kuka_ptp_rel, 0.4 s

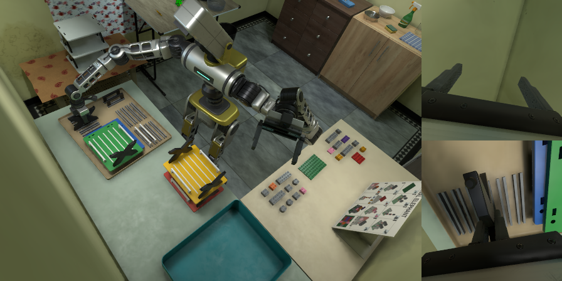R joints 72 48 -100 44 99 -65 0, 512 -475 56, 0 0 -100, 9 100 0, 12. L joints 145 92 -87 116 -117 80 -146, 393 490 652, 93 34 -17, -34 94 0, 110. Torso joints 477. Base. Camera 875 558 1268, -51 -30 -81, -64 76 12

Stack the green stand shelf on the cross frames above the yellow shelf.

R: PTP_REL {A1 7.59, A2 4.77, A3 -2.48, A4 8.68, A5 -0.96, A6 -4.59, A7 4.07}
R: GRIP(0.0)
L: PTP_REL {A1 0.04, A2 -0.15, A3 0.05, A4 -0.19, A5 0.05, A6 0.06, A7 -0.07}
SET_torso({t1 -1.0})
